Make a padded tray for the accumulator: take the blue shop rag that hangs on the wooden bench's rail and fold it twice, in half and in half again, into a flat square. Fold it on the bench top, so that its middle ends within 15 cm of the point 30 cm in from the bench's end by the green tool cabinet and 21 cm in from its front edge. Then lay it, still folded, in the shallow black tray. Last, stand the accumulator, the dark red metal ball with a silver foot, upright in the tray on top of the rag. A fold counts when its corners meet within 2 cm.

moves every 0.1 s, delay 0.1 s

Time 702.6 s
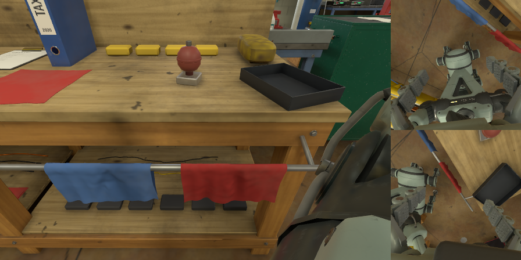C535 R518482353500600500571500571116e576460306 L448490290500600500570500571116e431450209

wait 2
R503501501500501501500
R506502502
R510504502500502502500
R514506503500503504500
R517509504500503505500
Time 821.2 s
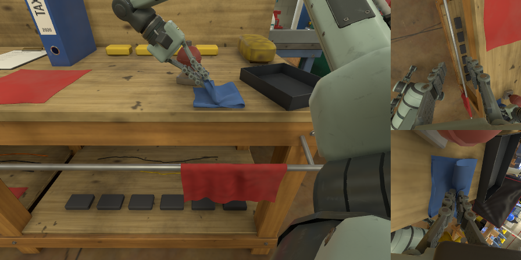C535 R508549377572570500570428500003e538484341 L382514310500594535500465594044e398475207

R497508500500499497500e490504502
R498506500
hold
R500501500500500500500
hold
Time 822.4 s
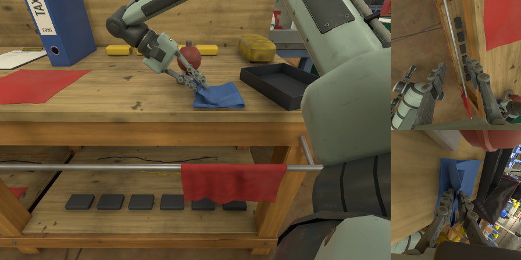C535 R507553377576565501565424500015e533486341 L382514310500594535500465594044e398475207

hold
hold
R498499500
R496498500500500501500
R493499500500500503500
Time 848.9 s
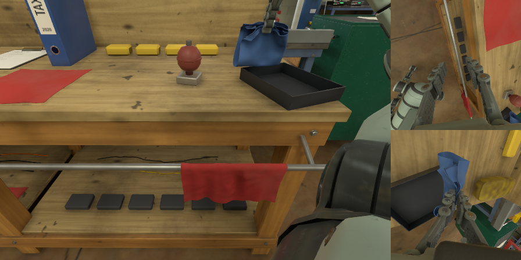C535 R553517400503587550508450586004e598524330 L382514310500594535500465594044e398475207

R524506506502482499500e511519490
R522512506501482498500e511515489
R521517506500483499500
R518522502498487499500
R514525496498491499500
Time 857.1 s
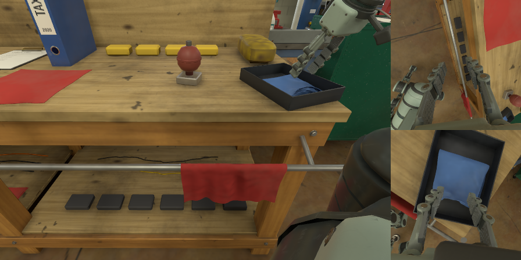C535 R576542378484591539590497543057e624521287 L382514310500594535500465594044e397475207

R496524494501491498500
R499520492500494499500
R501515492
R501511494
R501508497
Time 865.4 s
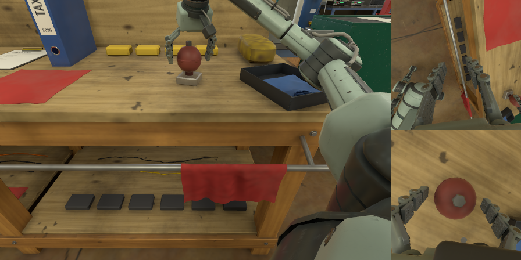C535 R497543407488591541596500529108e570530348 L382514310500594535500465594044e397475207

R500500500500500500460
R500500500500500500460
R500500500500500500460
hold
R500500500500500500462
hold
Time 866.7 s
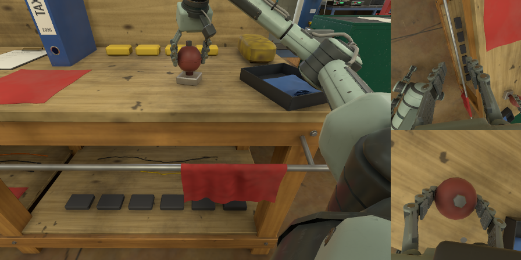C535 R498543407488591540596500529078e570530347 L382514310500594535500465594044e398475207

R499478499
R501475497
R500480497
R500487498
R500493499
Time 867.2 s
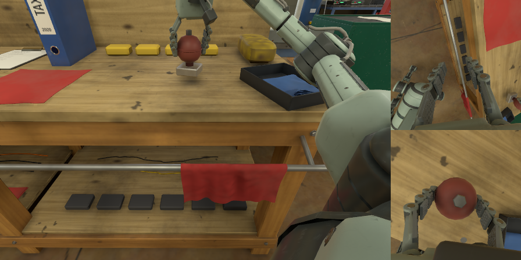C535 R497535406488591540596500529078e567527349 L382514310500594535500465594044e397475207

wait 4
R501495498
hold
hold
R500494498
hold
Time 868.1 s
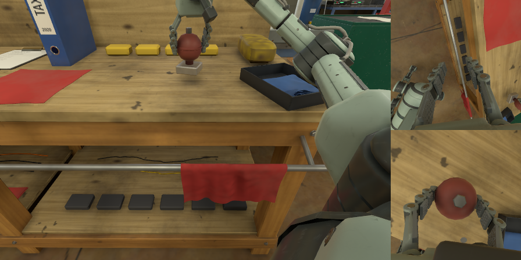C535 R498534407488591540596500529078e567527349 L382514310500594534500466594044e397475207

R500495498
R503494498
R507491497
R515486495
R524481493500502500500
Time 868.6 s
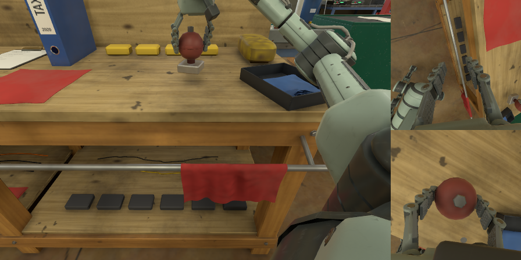C535 R500533406488591540596500529078e567527348 L382515310500594534500466594044e398475207

R534480492500504501500
R542483490501507500500
R548488490501510500500
R550493489500512500500
R550496489499513500500
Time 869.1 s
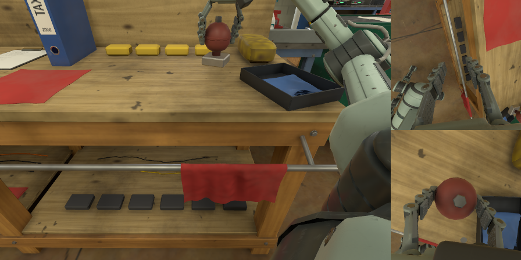C535 R521527402493590542599500516078e579526343 L382514310500594535500465594044e397475207

R550496489500513500500
R550496489500513500500
R551496488500513499500
R550496489500513499500
R548497489500512500500
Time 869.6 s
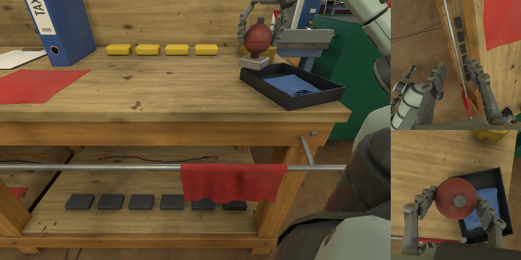C535 R549527397504591542600500492078e597526332 L382514310500594535500465594044e397475207

R543500490500511500500
R536505491500509500500e520502479
R526510493500505500500
R517514495500502500500
R511516496
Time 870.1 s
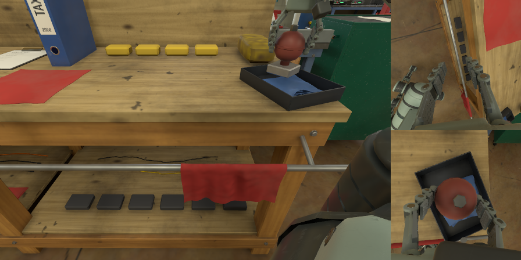C535 R568531394509591541597501476078e609526318 L382514310500594535500465594044e397475207

R507514497
R504510497
R502506498
R500502498
R499500498
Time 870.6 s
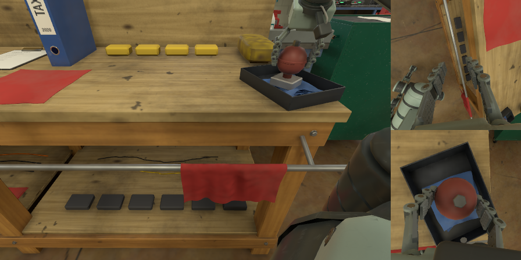C535 R572541393510591541597500476078e614526311 L382514310500594535500465594044e397475207

hold
R500496499
hold
hold
hold
R500500499500500499529
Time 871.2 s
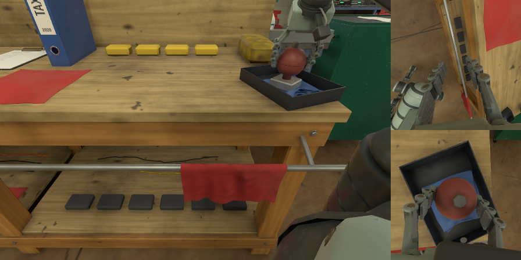C535 R572541393510591541597500476078e615526310 L382514310500594535500465594044e397475207

hold
hold
hold
hold
hold
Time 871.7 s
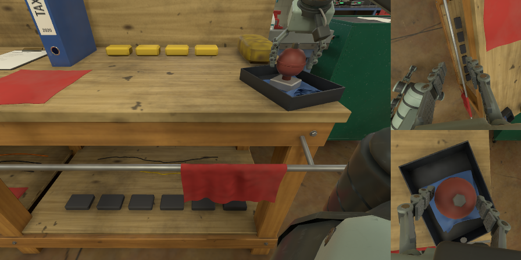C535 R572541393511591541597500476087e615526311 L382514310500594535500465594044e397475207

hold
R500500500
R500498499
R500495498
R499489495
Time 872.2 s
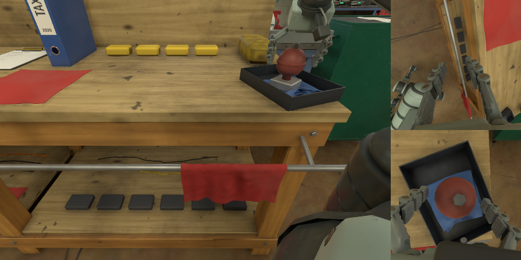C535 R572541393511591541597499476107e615526311 L382514310500594535500465594044e397475207

R498482492
R497476489e497496504
R496471487e496491505
R496469487e494490508
R497470489e496487504
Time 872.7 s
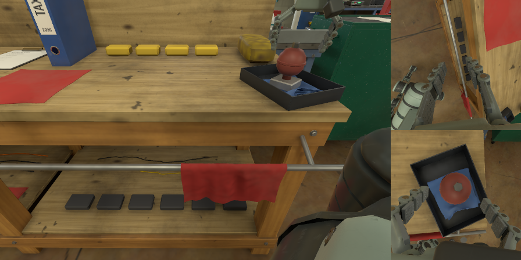C535 R571528387511591541597499476107e613524313 L382514310500594535500465594044e397475207

R497472490e498479499
R497471489500501500500e499473495
R497468488e500468490
R497472490e499473491
R497481494e499483494
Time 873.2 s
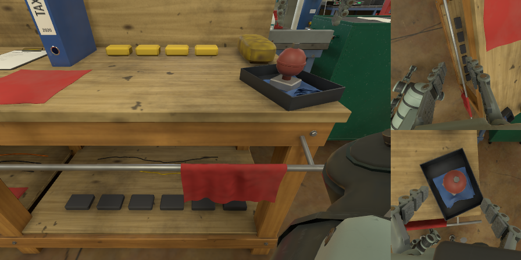C535 R570513381511591541597499475107e612511312 L382514310500594535500465594044e397475207

R499491498e500491496
R500497499
hold
hold
hold
hold
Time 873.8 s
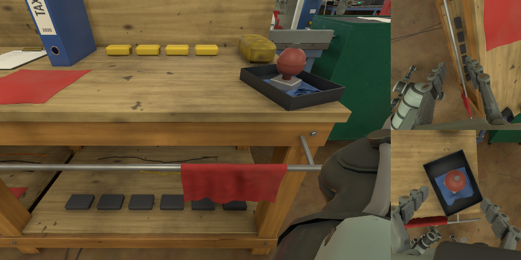C535 R569508380511591541597500475107e611506310 L382514310500594535500465594044e397475207

hold
R500501501
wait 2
R500500499
R499500496e502498496
R498500491e504494490
R495500481e507486479
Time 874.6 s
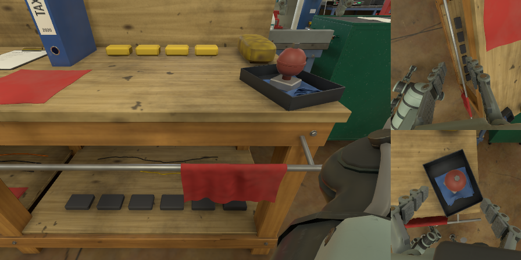C535 R569508379511591541597500475107e612506310 L382514310500594535500465594044e397475207

R493500472e509481470
R492499469e509479465
R493500470e506479465
R494500478e503484473
R496500487e501490483
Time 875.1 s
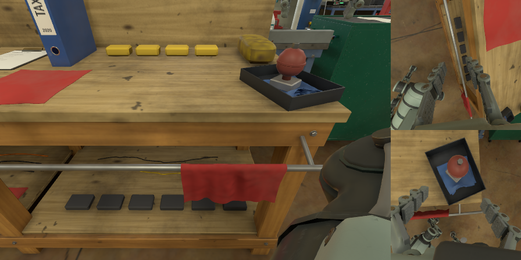C535 R565508365511590541597499475107e616496294 L382514310500594535500465594044e397475207

R498500495e501496492
R500500498
hold
hold
hold
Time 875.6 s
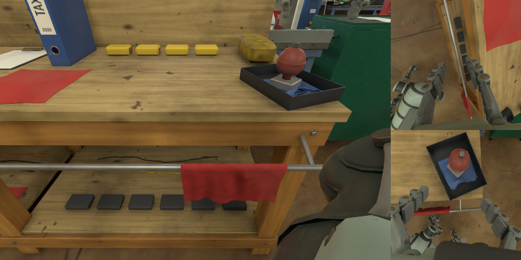C535 R564508362511591541597500475107e616493290 L382514310500594535500465594044e398475207

hold
hold
hold
hold
hold
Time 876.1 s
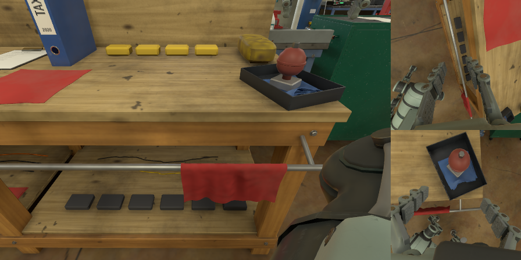C535 R564508362511591541597500475107e616493290 L382514310500594535500465594044e398475207

done
